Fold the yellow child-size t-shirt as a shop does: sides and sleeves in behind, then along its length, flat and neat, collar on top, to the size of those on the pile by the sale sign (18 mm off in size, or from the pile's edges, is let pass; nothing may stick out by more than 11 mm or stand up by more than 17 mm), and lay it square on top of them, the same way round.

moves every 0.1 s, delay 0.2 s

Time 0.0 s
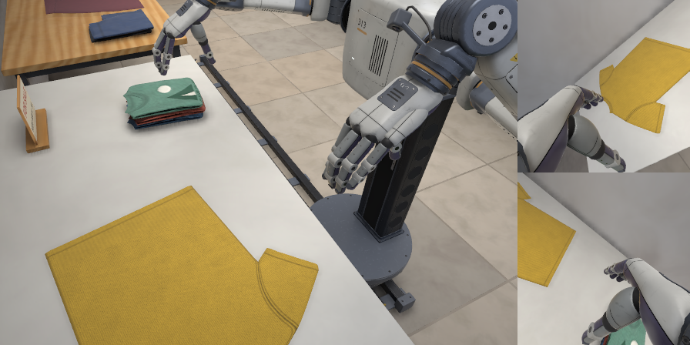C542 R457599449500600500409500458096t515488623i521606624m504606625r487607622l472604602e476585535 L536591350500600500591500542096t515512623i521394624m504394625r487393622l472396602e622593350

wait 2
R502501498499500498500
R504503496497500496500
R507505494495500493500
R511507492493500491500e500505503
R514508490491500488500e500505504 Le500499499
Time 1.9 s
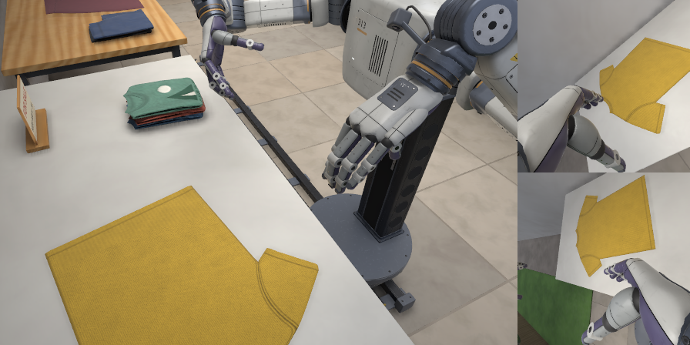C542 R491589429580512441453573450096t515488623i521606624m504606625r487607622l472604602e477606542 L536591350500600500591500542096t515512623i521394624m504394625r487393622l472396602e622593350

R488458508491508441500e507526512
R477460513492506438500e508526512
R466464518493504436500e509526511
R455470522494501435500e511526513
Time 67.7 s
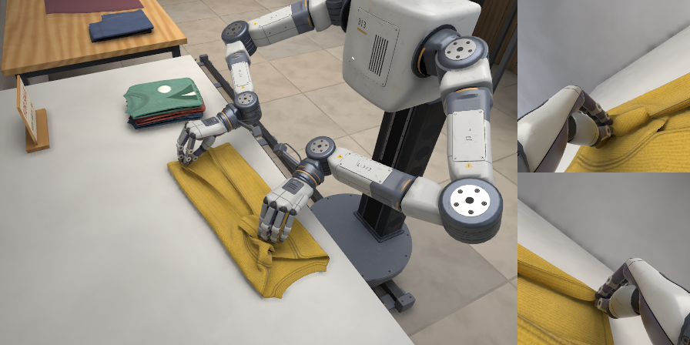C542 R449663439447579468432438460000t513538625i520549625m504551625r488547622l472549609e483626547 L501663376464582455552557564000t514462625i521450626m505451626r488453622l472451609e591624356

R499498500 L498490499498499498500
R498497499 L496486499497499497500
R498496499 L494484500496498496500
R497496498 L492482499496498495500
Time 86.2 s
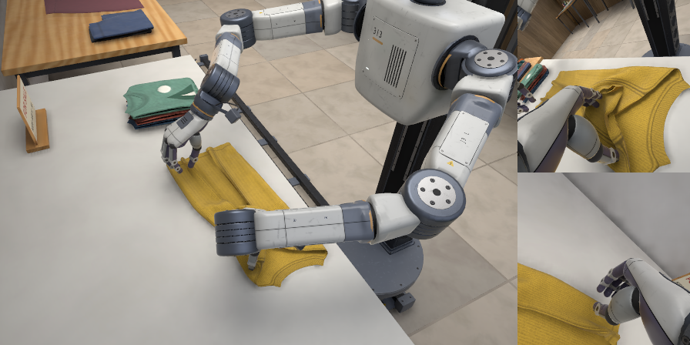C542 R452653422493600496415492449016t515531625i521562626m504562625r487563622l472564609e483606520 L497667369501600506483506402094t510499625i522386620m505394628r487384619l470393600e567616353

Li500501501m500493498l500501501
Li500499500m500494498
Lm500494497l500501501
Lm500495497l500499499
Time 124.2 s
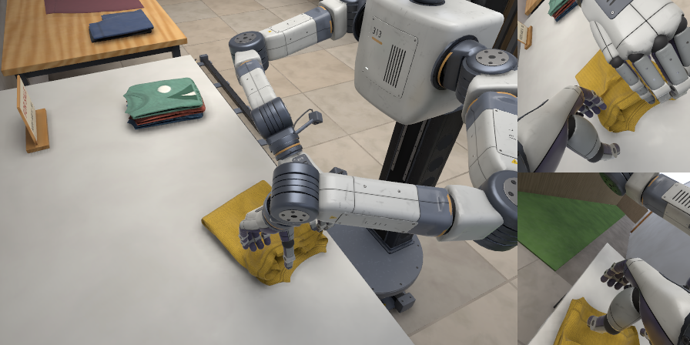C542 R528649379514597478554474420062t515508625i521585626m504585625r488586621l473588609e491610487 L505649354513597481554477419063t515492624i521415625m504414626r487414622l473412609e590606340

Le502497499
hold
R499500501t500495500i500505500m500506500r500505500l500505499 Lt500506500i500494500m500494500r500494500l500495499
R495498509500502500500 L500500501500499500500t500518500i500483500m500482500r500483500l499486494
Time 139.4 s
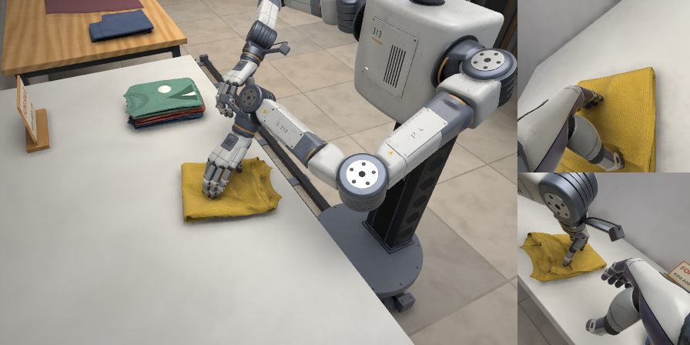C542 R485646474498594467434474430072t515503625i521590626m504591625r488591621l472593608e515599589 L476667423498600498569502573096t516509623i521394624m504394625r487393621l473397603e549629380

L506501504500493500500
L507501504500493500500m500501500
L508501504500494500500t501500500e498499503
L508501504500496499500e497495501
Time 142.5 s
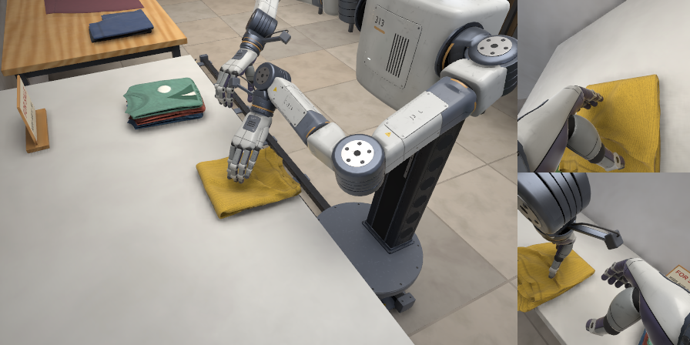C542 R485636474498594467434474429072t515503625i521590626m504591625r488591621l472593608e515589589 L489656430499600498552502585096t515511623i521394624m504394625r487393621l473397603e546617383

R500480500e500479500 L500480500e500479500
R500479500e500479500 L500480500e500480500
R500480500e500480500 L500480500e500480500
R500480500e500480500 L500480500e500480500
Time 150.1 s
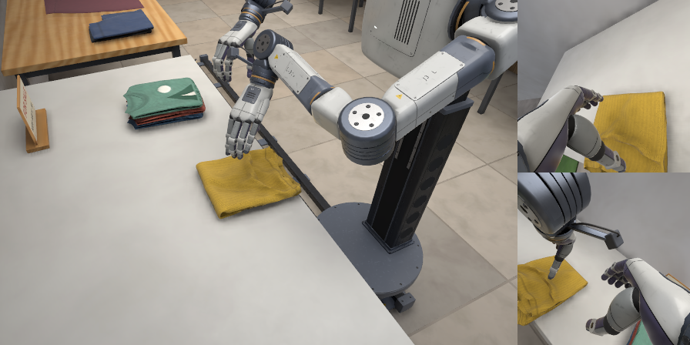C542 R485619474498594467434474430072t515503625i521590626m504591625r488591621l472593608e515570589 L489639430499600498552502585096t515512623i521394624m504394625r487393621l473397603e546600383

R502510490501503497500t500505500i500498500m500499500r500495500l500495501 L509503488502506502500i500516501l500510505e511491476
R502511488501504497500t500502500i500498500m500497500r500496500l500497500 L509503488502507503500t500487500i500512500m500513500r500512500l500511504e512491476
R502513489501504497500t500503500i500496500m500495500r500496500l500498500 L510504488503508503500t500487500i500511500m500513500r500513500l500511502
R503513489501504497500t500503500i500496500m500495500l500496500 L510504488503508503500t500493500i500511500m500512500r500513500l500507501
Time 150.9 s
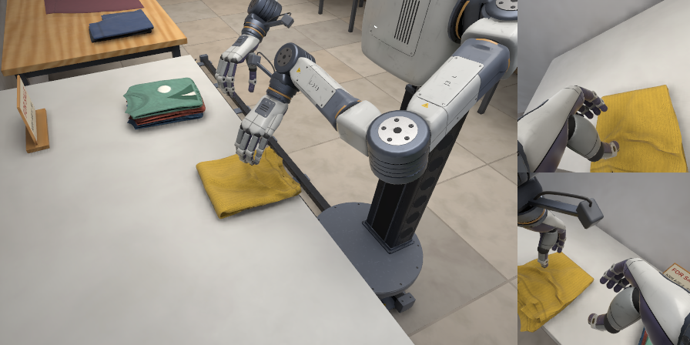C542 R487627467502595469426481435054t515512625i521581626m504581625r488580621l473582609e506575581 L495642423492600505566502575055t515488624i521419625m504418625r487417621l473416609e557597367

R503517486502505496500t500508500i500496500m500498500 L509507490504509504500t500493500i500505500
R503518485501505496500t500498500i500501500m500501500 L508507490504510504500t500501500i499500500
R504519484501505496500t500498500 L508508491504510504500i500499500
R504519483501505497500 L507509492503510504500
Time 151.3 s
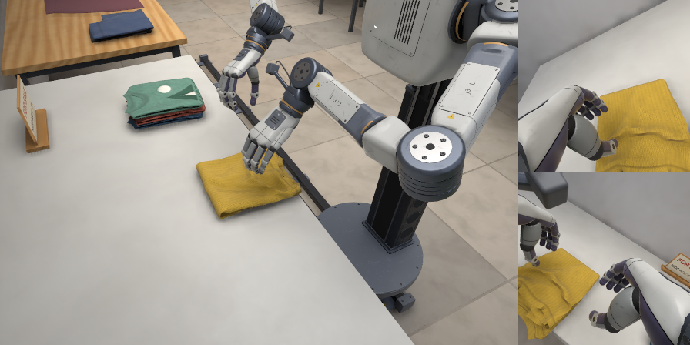C542 R488635460506596471420487441045t515518624i521577626m504578625r488580621l472582609e499582571 L499645418487598512577502564046t515482624i521423625m504420625r487420621l473418609e570598356

R504520481501505497500 L506510494503508502500
R505521480501505497500 L505510495504506501500
R505521480501505497500 L505511496504506501500
R505521480500506497500 L505511495503506501500
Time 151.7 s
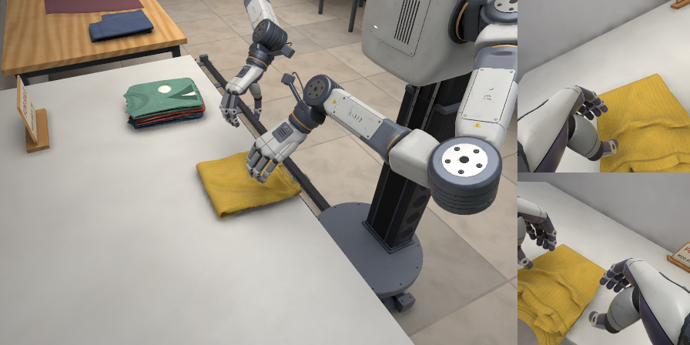C542 R490642454508596472416491446049t515515624i521579625m504579625r488580621l472582609e496588563 L502648415485597517584503554050t515485624i521421625m504420625r487420621l473418609e577598351

R505521482500505497500 L505511496503505501500
R504520485500505497500 L503512497503505501500
R503518490501504497500e498510485 L502512498503505501500
R502516494501504498500 L501511499503504500500
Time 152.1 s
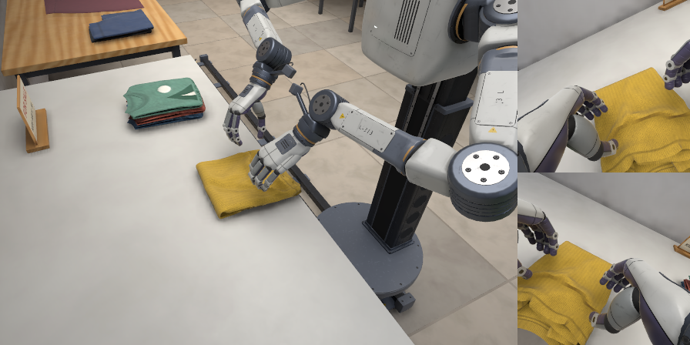C542 R492652445511595472412496454049t515515624i521579625m504579625r488580621l472582609e494598551 L504654413486596524588502547050t515485624i521421625m504421625r487420621l473418609e585599348

R501514497 L501511499
R501513499 L500511499
R500512500 L500511500
R500511500 L500511500
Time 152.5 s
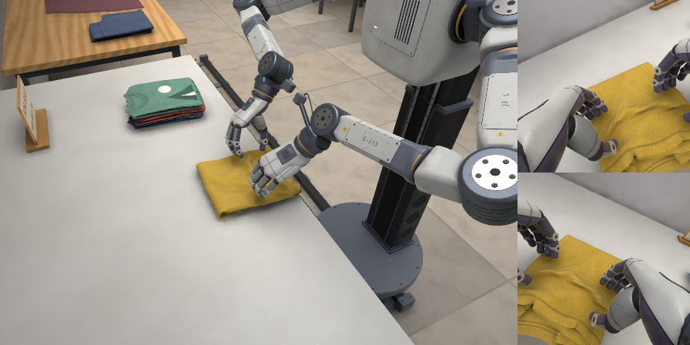C542 R493658443512595472409499458049t515515624i521579625m504579625r488580621l472582609e494600548 L505658413487595528590500543050t515485624i521421625m504421625r487420621l473418609e588600347

R500510499 L500510500
R500508499 L500509500
R500507500 L500509500
R500506500 L500508500
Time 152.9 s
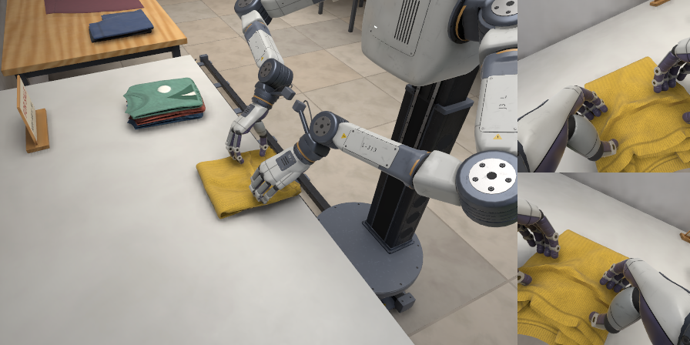C542 R493663442512595472409499458049t515515624i521579625m504579625r488580621l472582609e495603548 L504663413487595528590500543050t515485624i521421625m504421625r487420621l473418609e588603348

R500504500
hold
R500501500500500499500 L500501500
hold
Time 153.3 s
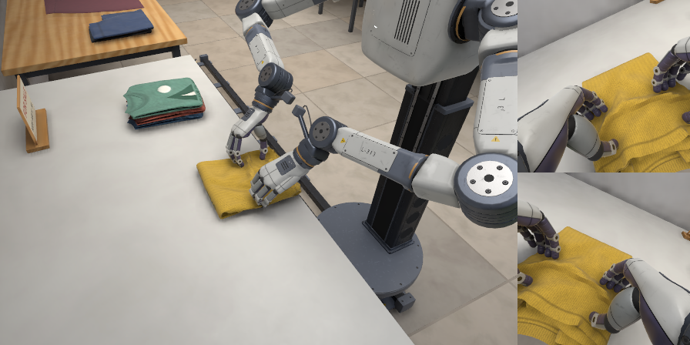C542 R493665442512595472409499458049t515515624i521579625m504579625r488580621l472582609e495604547 L504665413486595528590500543050t515485624i521421625m504421625r487420621l473418609e588604349

R500500500
Lm500500501
Rt500493500i500507500m500507500r499507501l500507500 L501500500t500508500i500493500m499493501r500493500l500493500
R502501501t500489500i500511500m500513500r499513500l500508500 L504500502t500511500i500490500m499487500r500487500l500491499
R504501502m500513500r500513500 L506501503i500491500m499486500r500486500
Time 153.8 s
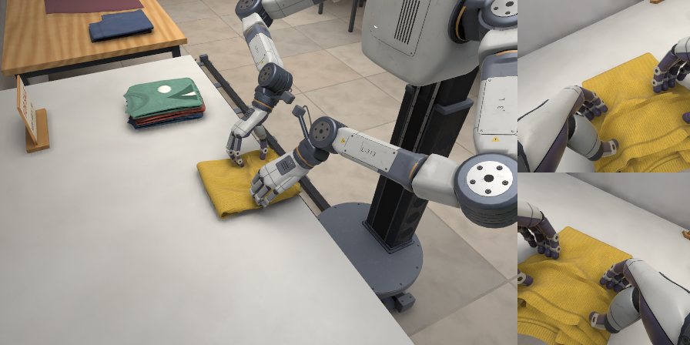C542 R493665442512595472409499458050t515515624i521579625m504580625r488580621l472582609e495604548 L504665413486595528590501543050t515485624i521421625m504420625r487420621l473418609e588604349

R505501503m501510500r500510499l500503499 L507501503m500489500r500490500l500496499
R504501502r500506500l500502499 L507501503m500494500
R504501502r500503500 L508501503r500499500
R504501502m500501500r500501500 L507501503m500500499r500504500
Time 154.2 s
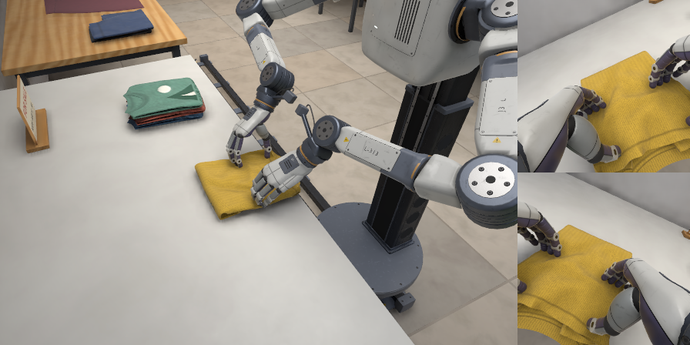C542 R494665443512595472409499458071t515505624i521590625m504593625r488593621l472589609e496604548 L507665414486595528590501543072t515495624i521411626m504407625r487406622l473409608e589604349

R503501501m500499500r500499500 L504500502m500502500r500506500
Rm499497500r499497500 Lt500494500i500502500m500501500r500507500l500503501
Rt500505500i500497500m499500500r500492500l500501500 Lt500488500i500505500m500502500r500505500
Rt500510500i500495500m500498500r500492500 Lt500485500i500507500m500504500r500504500
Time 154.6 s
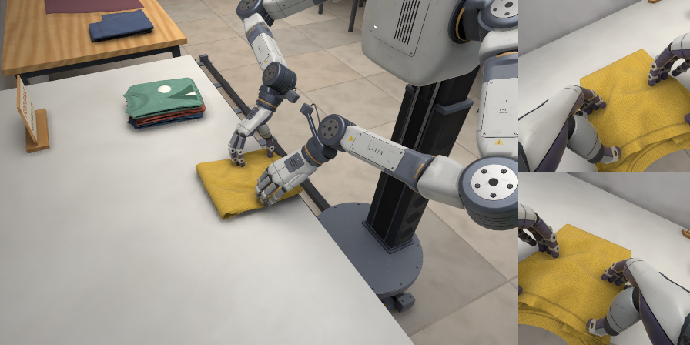C542 R496665444512595472409499458073t515504624i521590625m505595625r488596621l473588609e496605549 L509665415486595528590501543074t515496624i521411626m504405625r487408621l472408608e591605349

Rt500513500i500493500m500497500r500493500l499500500 Lt500490500i500506500m500505500r500504500l500503500
Rt500508500m500496500r500494500l500498500 Li500504500m500505501r500506500l500505500
Rt500505500i500495500m500496500r500493500l500496500 Li500504500m500505501r500507500l500506500
Rm500496500r500493500l500495500 L500501500m500504500r500506500l500505500
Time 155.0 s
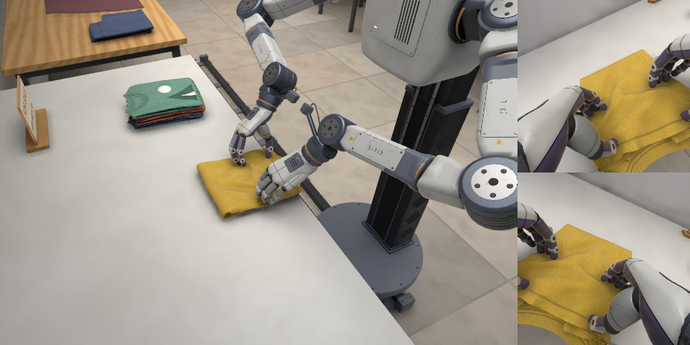C542 R496665444512595472409499458059t515514624i521584625m504592625r488588621l473588610e496605549 L509665415486595528590500543054t516482624i521418626m504409625r488413621l473413609e591605349

Rt500501500i500497500m500497500r500494500l500496500 Lm500504500r500505500
Rm500497500r500495500l500496500 Li500501500r500504500l500503500
Ri500498500r500496500 Li500501500m500503500
Rm500498500r500496500l500498500 Lr500503500l500502500
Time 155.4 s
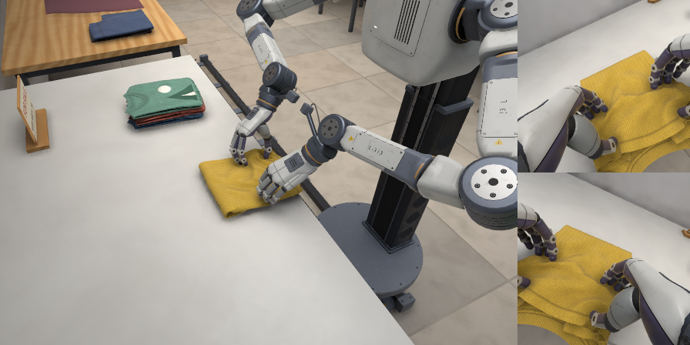C542 R496665444512595472409499458052t515517624i521580625m504587625r488582621l473582610e496605549 L509665415486595528590501543050t516481624i521421626m504413625r488420622l473419609e591605349

Li500501500l500502500
Rl500499500 Li500501500r500502500
Ri500499500m500499500r500497500l500499500 Lm500501500
Lr500502500
Rl500499500
Li500501500m500501500l500501500
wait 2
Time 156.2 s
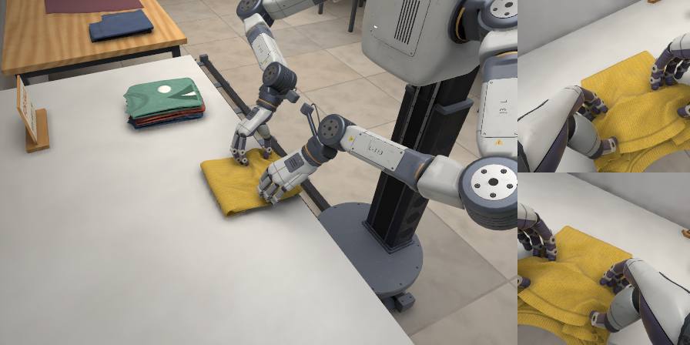C542 R496665444512595472409499458050t515517624i521578625m504584625r488578621l473578610e496605549 L509665415486595528590500543047t516481624i521423626m504416625r488424622l472423609e591605349

Lm500501500
Rl500499500
hold
Lm500501500
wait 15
R501500501500500499500e498496499 L502500501
R503500501501500498500 L504499502501500498500
R504499502501500497500 L506499503502500497500
R505499502502500496500 L505499503502500496500r500501500
R504499502502500497500 L505499502m500501500e497495498
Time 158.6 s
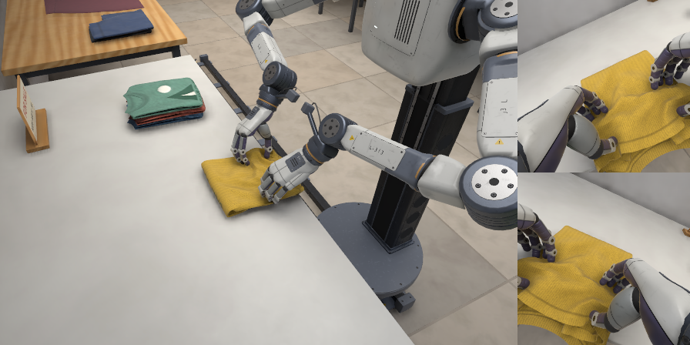C542 R497665444514595473409501458050t515517624i521578625m504584625r488577621l473578610e496604549 L511665416488595528590499543047t516481624i521423626m504416625r488424622l472423609e591605349

R503498501501500497500 L504498502501500498500e498495498
R502494501500500499500 L503494501
R501489500499500502500 L502489501499500501500
R501487500498500504500 L501487501498500503500
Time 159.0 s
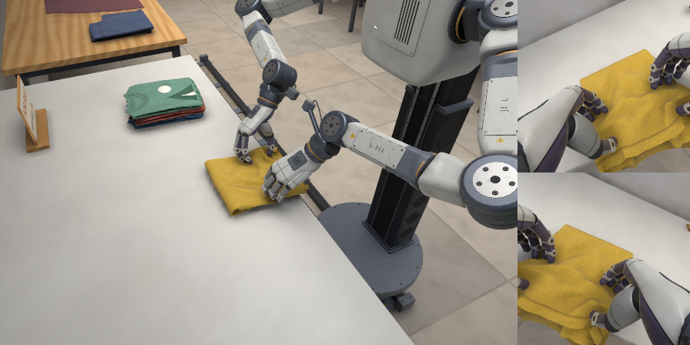C542 R499664445518595474410506458049t515517624i521578625m504584625r488577621l473578610e495603549 L513664417491595530590495543047t516481624i521423626m504416625r488425622l472423609e590603348

R501487501498500504500t500493500i500506500r500508500l500509500 L501487500498500504500t499514500i500489500m500495500r500488500l500487500
R501490502498500505500t500487500i500512500m500506500r500513500l500514499 L501490500498501506500t499515500i500488500m500494500r500487500
R502492501497500507500r500512500 L502492500497500507500r500487500l501491499
R504493502496500508500 L504493501497500508500t500505500l500497499
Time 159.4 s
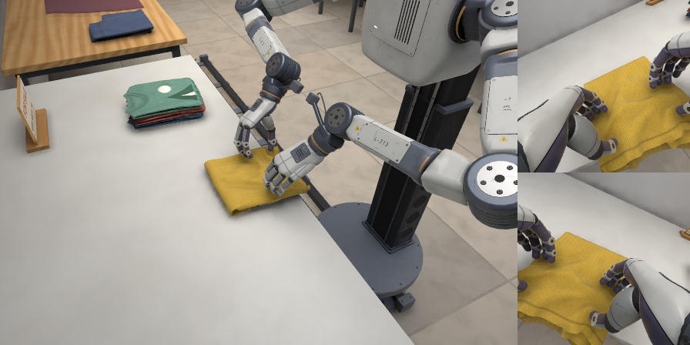C542 R499659445513595472410500457054t515513624i521581625m504584625r488580622l472583610e495602550 L513659417487595528591500543057t515488625i521417626m504414625r488419622l472414610e591602347

R505493504495500508500 L506493502497500509500m500499500
R505493505495500508500 L508493502497500510500l500498499
R506493506495500509500 L508493501496500510500
R507494507495500509500e506504509 L509494500496500510500e511503499
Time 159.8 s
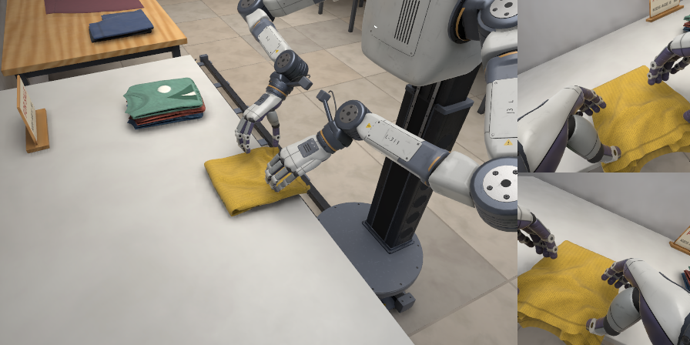C542 R500656446501594465410485458071t515504624i521590625m504590625r488590621l472592608e498604553 L515655417474594523590515542071t515496625i521411626m504411625r488410622l472409609e596605347

R508495508495499509500e507504510 L510495501496501510500
R509496508495500510500e508506510 L510496501496501510500
R510497508494500510500 L511497502496500510500
R510497507494500510500 L511498502496500511500
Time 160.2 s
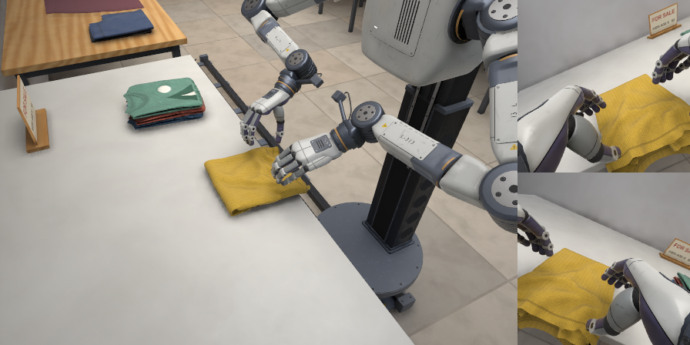C542 R503653449488590459414470459071t515504624i521590625m504590625r488590621l472592608e501606557 L518653417460590518587531540071t515496625i521411626m504411625r488410622l473412609e601606347

R510498508495500510500 L511499503496500511500
R509499507495500510500 L511500503496500511500
R509500506494499510500 L510501503496500511500
R509502505494499510500 L509502504495500510500
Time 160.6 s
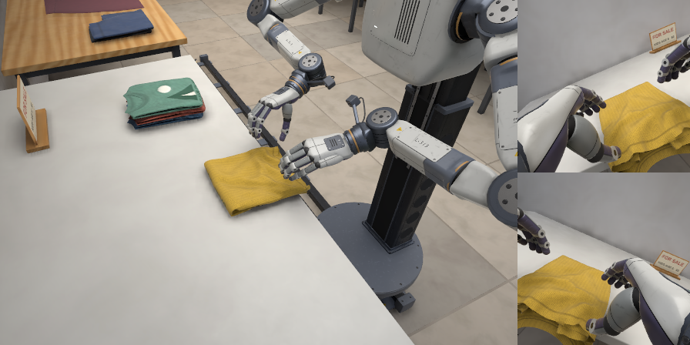C542 R506652452477585452419456462071t515504624i521590625m504590625r488590621l472592608e504609560 L522652418448584513581544538071t515496625i521411626m504411625r488410622l473412609e605609348

R510504505495500510500 L510503505495500510500
R511505504495500510500 L510505505495500510500e506510506
R511506505495500510500e508510499 L511507505495500510500e505509506
R511507505495500510500 L511507505496500510500
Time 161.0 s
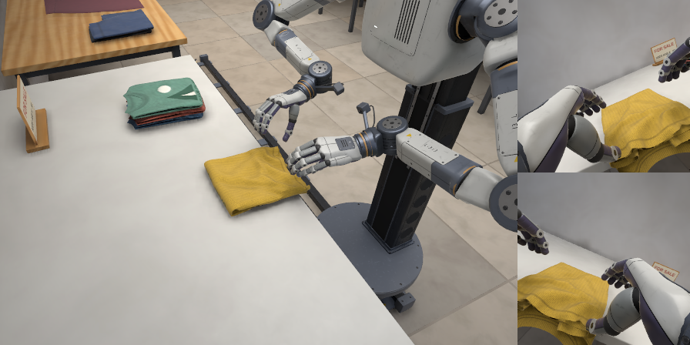C542 R510652454464575445427440466071t515504624i521590625m504590625r488590621l472592608e510615563 L526652420434575507572560534071t515496625i521411626m504411625r488410622l473412609e610615351

R510508504496500510500 L510508505496500510500
R510510504496500510500 L509509505495500510500
R509510504495500510500 L509510505495500510500
R508511504495500510500 L508511504496500510500
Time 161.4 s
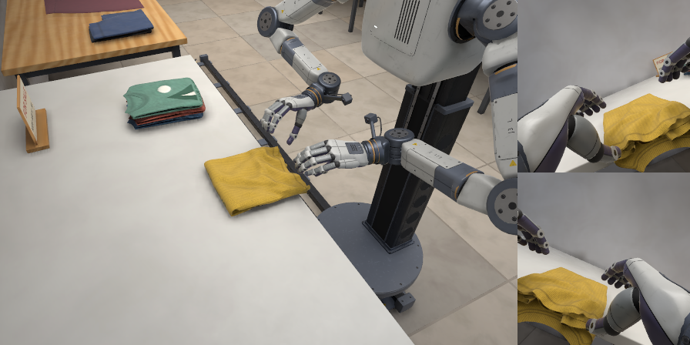C542 R514655456454567441436429470071t515504624i521590625m504590625r488590621l472592608e513618562 L530655421425566503564571530071t515496625i521411626m504411625r488410622l473412609e612618353

R507511503495500509500 L507511503496500509500
R506510503496500509500 L506511502496500509500
R505510502496500509500 L504510502496500509500
R503511501496500508500 L502511502496500508500
